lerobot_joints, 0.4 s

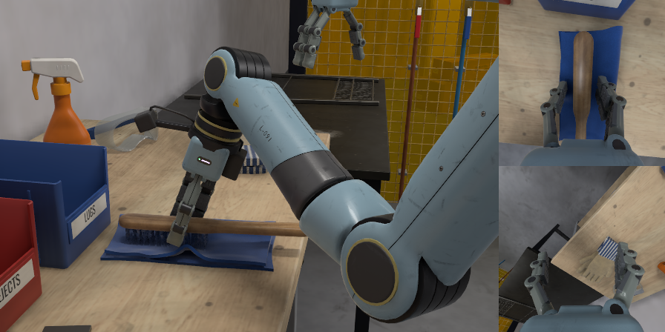R joints 73 -22 36 -7 -109 19, 629 -11 206, 0 0 -100, 0 100 0, 104. L joints 20 10 99 -6 -105 -135, 508 359 33, 22 27 -94, 76 -65 -1, 52. Torso joints 530. Camera -155 682 398, 78 -52 -35, -55 -83 0
{"right_j1.pos": 72.8, "right_j2.pos": -21.9, "right_j3.pos": 35.5, "right_j4.pos": -7.0, "right_j5.pos": -108.7, "right_j6.pos": 18.7, "right_grip.pos": 100, "left_j1.pos": 20.0, "left_j2.pos": 9.8, "left_j3.pos": 99.4, "left_j4.pos": -6.3, "left_j5.pos": -104.7, "left_j6.pos": -134.7, "left_grip.pos": 50, "t1.pos": 529.9}

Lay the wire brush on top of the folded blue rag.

{"right_j1.pos": 72.8, "right_j2.pos": -21.9, "right_j3.pos": 35.6, "right_j4.pos": -7.0, "right_j5.pos": -108.7, "right_j6.pos": 18.6, "right_grip.pos": 100, "left_j1.pos": 21.2, "left_j2.pos": 10.8, "left_j3.pos": 107.0, "left_j4.pos": -6.2, "left_j5.pos": -109.7, "left_j6.pos": -135.1, "left_grip.pos": 50, "t1.pos": 530.0}
